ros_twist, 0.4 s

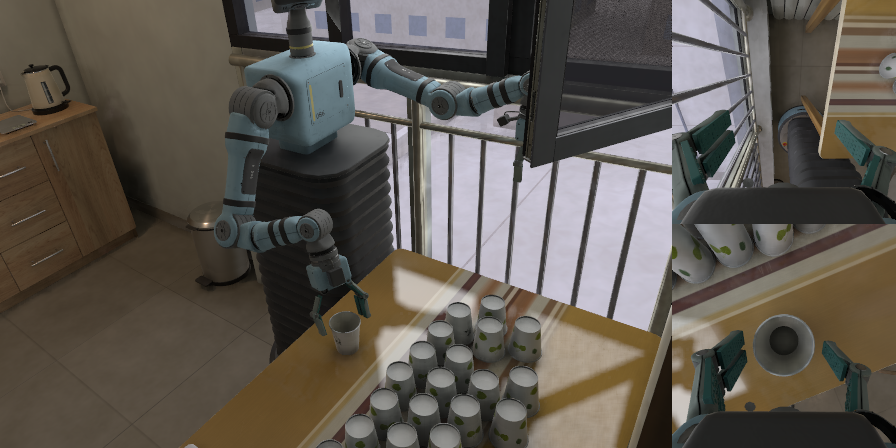R 365 -347 77, 33 -13 -93, -38 -92 0, 96. L 551 209 245, 0 -2 -100, 1 -100 2, 120. Camera 979 -1016 902, -57 63 -53, 78 62 -10

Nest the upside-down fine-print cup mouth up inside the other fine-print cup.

right_twist: {linear: {x: 0.000, y: 0.030, z: 0.099}, angular: {x: 0.00, y: -0.01, z: 0.13}}
right_gripper: {position: 0.078}
left_twist: {linear: {x: -0.005, y: -0.071, z: -0.060}, angular: {x: -0.45, y: -0.05, z: 0.31}}
left_gripper: {position: 0.096}
